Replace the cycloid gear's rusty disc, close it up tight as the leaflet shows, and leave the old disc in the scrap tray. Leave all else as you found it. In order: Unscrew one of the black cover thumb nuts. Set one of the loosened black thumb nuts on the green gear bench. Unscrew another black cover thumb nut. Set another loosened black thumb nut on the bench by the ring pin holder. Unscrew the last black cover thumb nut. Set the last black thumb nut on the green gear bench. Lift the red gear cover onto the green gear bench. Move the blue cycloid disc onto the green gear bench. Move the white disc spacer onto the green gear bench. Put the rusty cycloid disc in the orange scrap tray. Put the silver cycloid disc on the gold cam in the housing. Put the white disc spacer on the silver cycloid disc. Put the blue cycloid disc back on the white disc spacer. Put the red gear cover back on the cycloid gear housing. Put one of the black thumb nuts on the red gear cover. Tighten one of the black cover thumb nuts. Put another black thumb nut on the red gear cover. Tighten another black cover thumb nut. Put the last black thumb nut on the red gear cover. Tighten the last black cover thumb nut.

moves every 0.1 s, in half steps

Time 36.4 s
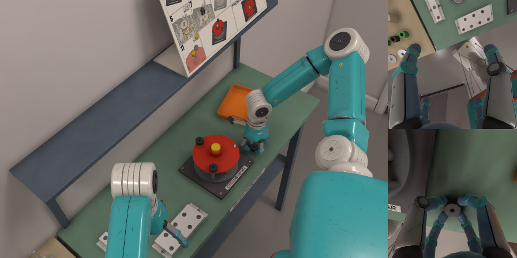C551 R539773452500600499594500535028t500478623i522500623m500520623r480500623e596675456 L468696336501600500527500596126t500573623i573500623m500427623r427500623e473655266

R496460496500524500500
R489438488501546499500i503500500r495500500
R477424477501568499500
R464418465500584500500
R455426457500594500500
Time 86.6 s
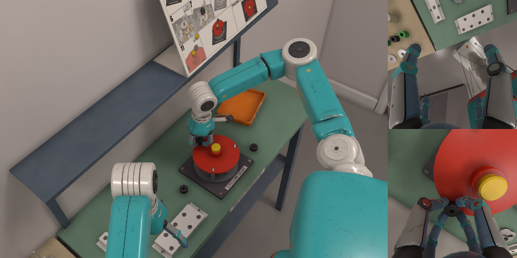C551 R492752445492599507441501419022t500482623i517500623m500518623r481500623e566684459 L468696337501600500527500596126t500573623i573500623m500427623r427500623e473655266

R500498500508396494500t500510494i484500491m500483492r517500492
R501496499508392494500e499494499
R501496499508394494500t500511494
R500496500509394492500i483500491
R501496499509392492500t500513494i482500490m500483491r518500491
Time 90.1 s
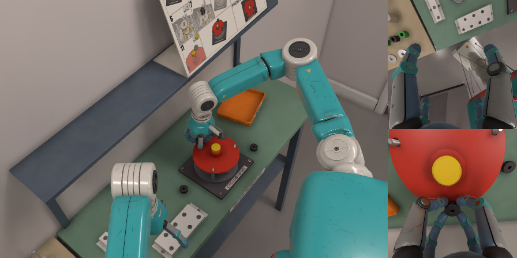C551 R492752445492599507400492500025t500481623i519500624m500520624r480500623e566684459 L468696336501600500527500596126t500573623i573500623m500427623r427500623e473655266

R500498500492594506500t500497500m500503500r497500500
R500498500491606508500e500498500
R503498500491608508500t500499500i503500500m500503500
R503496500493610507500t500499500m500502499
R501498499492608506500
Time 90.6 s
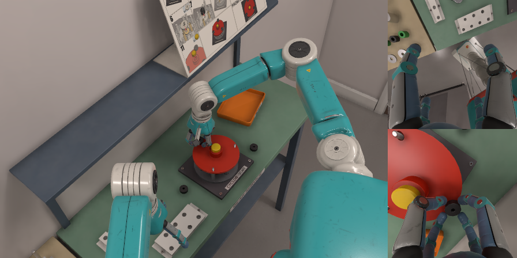C551 R492752445492599507444489582032t500478623i522500623m500523624r477500623e566684459 L468696336501600500527500596126t500573623i573500623m500427623r427500623e473655266

R501498499491608508500t500499501
R503498500492610509500r499500500e499496499
R503496500493610507500t500499500
R501496499491608508500t500499500i501500500
R500498500491608508500
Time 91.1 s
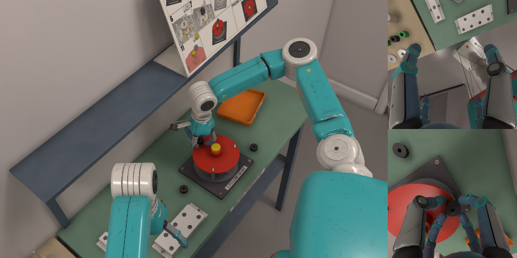C551 R492752445492599507552499585034t500477623i523500624m500524623r476500623e566684459 L468696336501600500527500596126t500573623i573500623m500427623r427500623e473655266

R501498501491610508500
R501496499493608507500
R501496499493608507500e499492499
R501498499491608508500
R501496501491602508500
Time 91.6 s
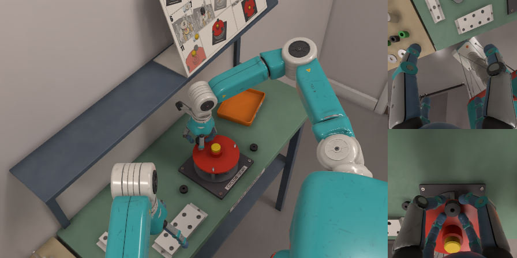C551 R492752445492599507600509499034t500476623i524500624m500524623r476500623e566683459 L468696336501600500527500596126t500573623i573500623m500427623r427500623e473655266

R501496501496564504500
hold
R501498499500502500500
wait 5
R503498500
hold
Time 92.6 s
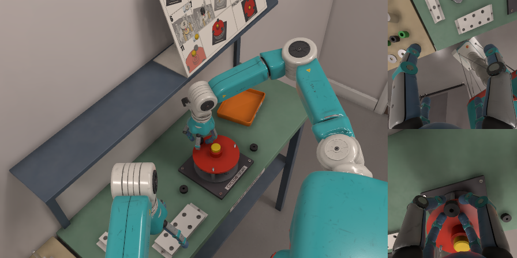C551 R492752445492599507598510481034t500476623i524500624m500524623r476500623e566683459 L468696336501600500527500596126t500573623i573500623m500427623r427500623e473655266

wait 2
Rt500505500i494500500m500496500r505500500
hold
R500498500500498500500t500505500i494500499m500496500r505500500
R500498500500494500500t500501500i494500499m500495500r505500500
R503498500501488499500i494500499r500500499
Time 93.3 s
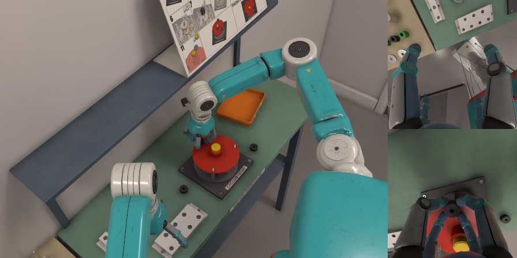C551 R492752445492599507598509484026t500480624i518500624m500520623r480500624e566684459 L468696336501600500527500596126t500573623i573500623m500427623r427500623e473655266

R503496500501476499500t500502499i499500499m500499500r502500499
R501498499504448498500t500508496i491500495m500493496r511500495
R501498499507418495500t500513494i485500492m500486493r518500492
R503496500508406494500i484500492m500485493r518500492
R503496500508402494500t500512495
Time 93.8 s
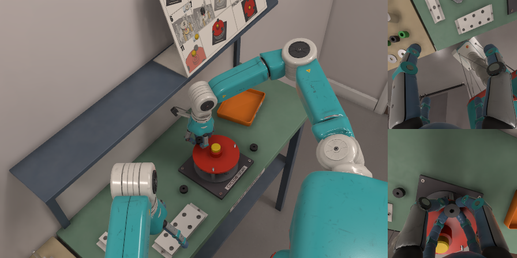C551 R492752445491599507592505539022t500482623i517500623m500518622r481500623e566684459 L468696336501600500527500596126t500573623i573500623m500427623r427500623e473655266

R503496500508402494500i483500492m500485493r517500492
R503496500508402494500t500514493i481500490m500483491r519500490e499494499
R503496500508402494500t500515492i479500488m500481489r521500489
R503496500509402492500i478500487m500480488r522500488
R504496501509404492500
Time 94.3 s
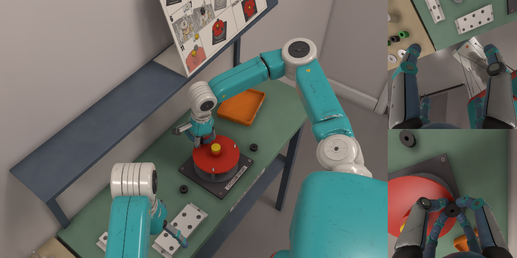C551 R492752445492599507514494599021t500483622i517500623m500518622r482500623e566684459 L468696336501600500527500596126t500573623i573500623m500427623r427500623e473655266

R504496501508404494500
R504496501508402494500
R504496501508402494500
R504496501508402494500
R503496503509402492500e500496500
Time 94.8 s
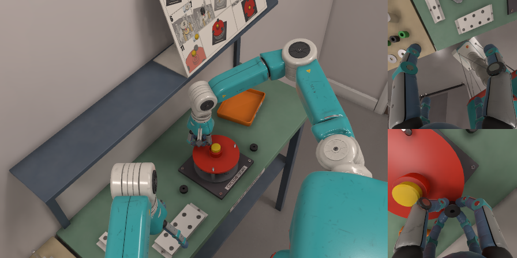C551 R492752445492599506429490570021t500483622i517500622m500518622r482500623e566684459 L468696336501600500527500596126t500573623i573500623m500427623r427500623e473655266

R503496503511402494500
R503496503510404495500
R503496503508404494500
R503496503508408494500
R502496504505444497500
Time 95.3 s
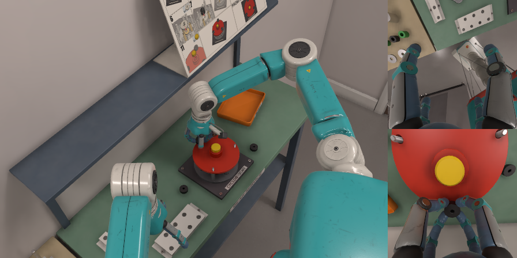C551 R492752445492599507401492490021t500483622i517500622m500518622r482500623e566684459 L468696336501600500527500596126t500573623i573500623m500427623r427500623e473655266

R502494504503482500500
R500492503
R500490503
hold
hold
hold
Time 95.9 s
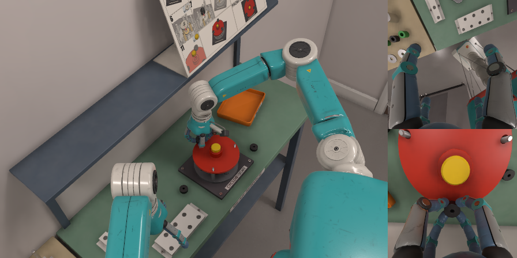C551 R492751445492599507401493486021t500483622i517500622m500517622r482500623e566684459 L468696336501600500527500596126t500573623i573500623m500427623r427500623e473655266

R501486501
R504478504500504500500
R519474512499520501500
R538476520496540502500
R560486529494564500500
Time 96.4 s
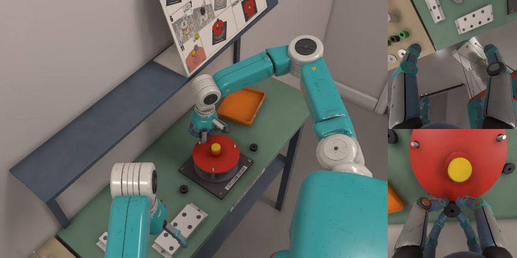C551 R497747448492599507400492502021t500483622i517500622m500517622r482500623e571681459 L468696336501600500527500596126t500573623i573500623m500427623r427500623e473655266

R575498536492582501500
R579510538492590501500
R573520535493592499500
R567532530493592499500
R561542527493592499500
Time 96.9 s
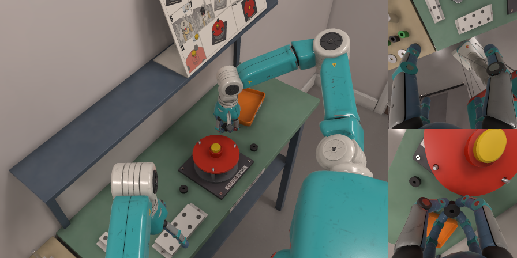C551 R516752457496600504435495576021t500483622i517500622m500517622r482500623e588676458 L468696336501600500527500596126t500573623i573500623m500427623r427500623e473655266

R554556524494592498500
R545566518494588498500
R530568511497574497500
R516562506499558499500
R507544501499532499500e485514505
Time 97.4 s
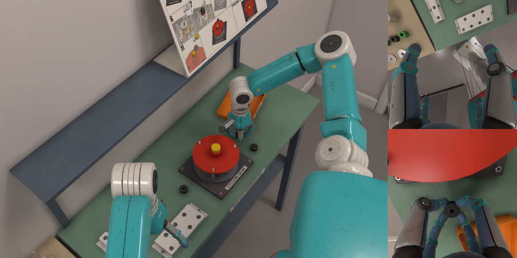C551 R526770462500600500504500600021t500483622i517500622m500517622r482500623e589679458 L468696337501600500527500596126t500573623i573500623m500427623r427500623e473655266

R503524500500510500500i478499488r522499488e487504502
R500506500i478499488r522499488
Ri478499488r522499488
Ri478499488r522499488
Ri478499488r522499488
R501498499t500511495i483499491m500484492r517499492
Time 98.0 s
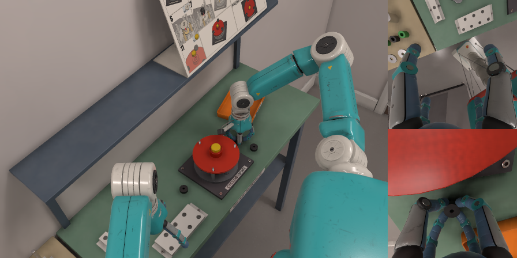C551 R527773462500600500509500600021t500483622i517500622m500517622r482500623e588680458 L468696336501600500527500596126t500573623i573500623m500427623r427500623e473655266

Rt500504499i494500498m500494498r506500498
R500500500t500499500i501500500m500501500r499500500
R500498500t500498500i502500500m500502500r498500500
R501496499t500497499i503500499m500503499r497500499
R501492499t500496500i504500500m500504500r497500500
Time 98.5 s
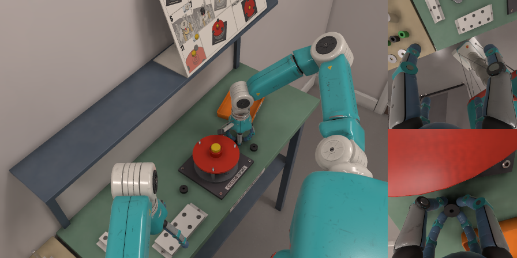C551 R527773462500600500508500600027t500479623i519500622m500520622r479500623e588680458 L468696337501600500527500596126t500573623i573500623m500427623r427500623e473655266

R500482500t500488500i514500500m500512500r489500500
R500458497500504500500t500488500i514500501m500513501r488500500
R497436492500510500500t500490500
R489418482500514500500
R480408472500516500500
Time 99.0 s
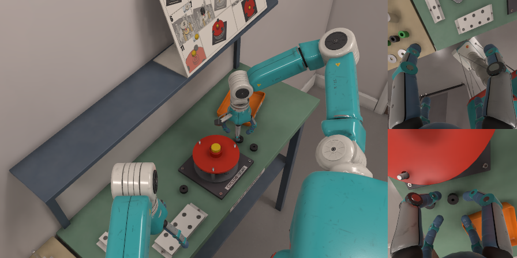C551 R525758459500600500517500599053t500466623i533500623m500533623r467500623e591676457 L468696336501600500527500596126t500573623i573500623m500427623r427500623e473655266

R470412458500518500500
R464424447499518499500i501500500m500501500
R452440436499518499500
R445458430500520500500
R443486431500518500500
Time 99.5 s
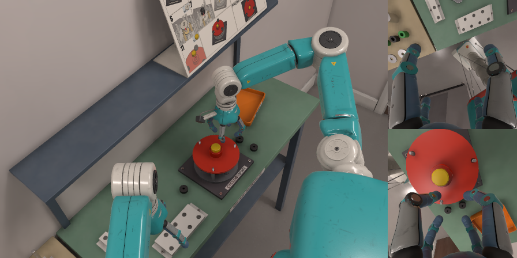C551 R512741443500600500534500594054t500466623i534500623m500534623r466500623e584675458 L468696336501600500527500596126t500573623i573500623m500427623r427500623e473655266

R447514440500516500500
R463538457500512500500
R482552478500510500500
R494542492
R500524497
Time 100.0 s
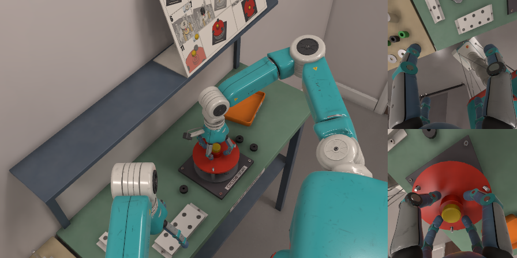C551 R505752435500600500542500591054t500466623i534500623m500534623r466500623e571682459 L468696337501600500527500596126t500573623i573500623m500427623r427500623e473655266

R503508500
hold
hold
R504498498t500508500i491500500m500492500r508500500
R504498498499500501500t500502499i496500499m500497499r503500499
Rt500509497i485500495m500486496r514500496e501492499
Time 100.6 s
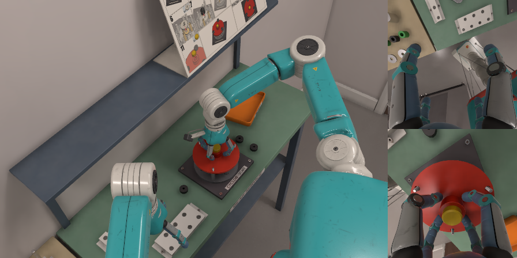C551 R505753434500600500542500591046t500470623i529500623m500530623r470500623e572682459 L468696336501600500527500596126t500573623i573500623m500427623r427500623e473655266

R501498499t500504500i495500500m500496500r504500500
Rt500502501
Rt500498501i501500501m500501501r499500501
Rt500507497i488500495m500488495r512500495
Rt500516493i476500488m500476488r524500488
